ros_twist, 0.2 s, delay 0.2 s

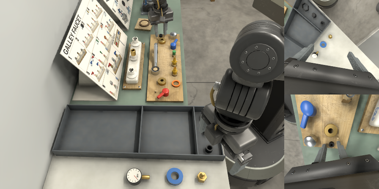R 386 -450 33, 0 0 -100, 98 -17 0, 34. L 603 250 239, 0 0 -100, 0 100 0, 110. Camera 838 406 761, -22 -58 -78, -90 42 -7

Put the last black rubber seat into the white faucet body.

right_twist: {linear: {x: 0.001, y: 0.000, z: -0.004}, angular: {x: 0.00, y: 0.00, z: 0.00}}
right_gripper: {position: 0.034}
left_twist: {linear: {x: 0.000, y: 0.000, z: 0.000}, angular: {x: 0.00, y: 0.00, z: 0.00}}
left_gripper: {position: 0.110}
